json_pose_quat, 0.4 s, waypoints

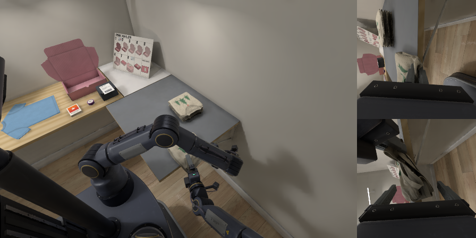R 399 23 792, 40 88 -24, -10 -22 -97, 110. L 509 28 816, 10 81 -58, -7 -57 -82, 8. Base. Camera 146 -313 1582, 38 58 -73, 79 -61 -7
{"right": {"position": [0.399, 0.023, 0.792], "rotation": [0.602, -0.770, 0.166, -0.131], "gripper": 0.110}, "left": {"position": [0.509, 0.028, 0.816], "rotation": [0.458, -0.886, 0.056, -0.030], "gripper": 0.008}, "base": [0.000, 0.000, 0.000]}

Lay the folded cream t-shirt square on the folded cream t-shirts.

{"right": {"position": [0.406, 0.046, 0.793]}, "left": {"position": [0.509, 0.028, 0.815], "rotation": [0.456, -0.888, 0.057, -0.029], "gripper": 0.004}}
